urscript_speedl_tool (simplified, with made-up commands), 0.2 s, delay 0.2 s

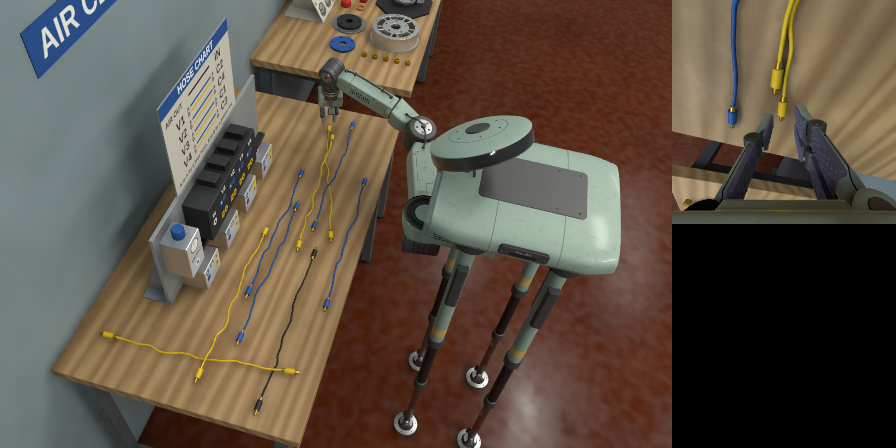R 37 1453 1733, -1 98 21, -100 1 -6, 27. Base. Camera 1528, 3 76 64, 100 -4 0

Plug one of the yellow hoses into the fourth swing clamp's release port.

speedl(in_tool([0.008, -0.003, 0.053, 0.03, 0.00, 0.15]), a=5)
rq_move(197)
set_base([0.000, 0.000, 0.00])
